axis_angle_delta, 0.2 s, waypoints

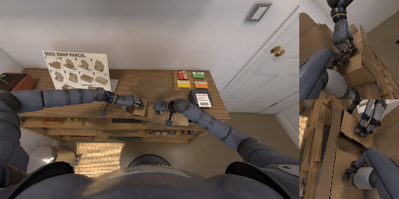R 440 -60 835, 12 -3 -99, 48 88 3, 0, tips 13 53 121, 20 41 121, 6 53 124, -13 51 122, -28 53 110. L 446 97 872, 3 -32 -95, -7 94 -32, 84, tips 15 1 126, 20 -96 126, 4 -100 125, -12 -98 121, -27 -94 108. Base. Head 0 56. Camera 118 0 1466, 56 0 -83, 0 -100 0

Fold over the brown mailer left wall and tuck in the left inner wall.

right position: 0.1 -0.2 -1.0; rotation: -0.46 0.89 0.00 0.7; thumb: 0.7 2.9 -1.9; index: -0.1 -1.1 -0.6; middle: -0.1 -1.4 -0.5; ring: 0.0 0.0 0.0; little: 0.0 0.0 0.0
left position: 0.5 -0.8 0.2; rotation: 0.59 0.00 -0.81 6.8; gripper: 8.2; thumb: 0.0 -0.1 0.0; index: 0.0 0.1 0.0; middle: 0.0 0.1 0.0; ring: 0.0 0.2 0.0; little: -0.1 -0.2 0.0
base: 0.0 0.0 0.0
